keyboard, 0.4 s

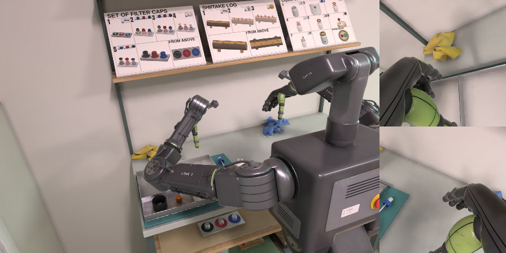R 330 411 998, -32 94 -10, -29 0 96, 96, tips 15 -9 124, 21 104 125, 4 104 125, -12 105 122, -28 103 103. L -47 496 949, 0 100 0, 63 0 -77, 60, tips 15 4 125, 16 -97 126, 6 -44 74, -10 -40 66, -21 -39 60. Base. Camera 699, -4 41 91, 100 9 0

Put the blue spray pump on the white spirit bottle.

R> a17 f33 s39 k4 j14 ring 0 -1 0 little 1 -1 1 L> d35 f26 w25 q17 x4 thumb 0 5 -2 index 0 -3 -1 middle 0 0 2 ring 0 0 2 little 0 0 1
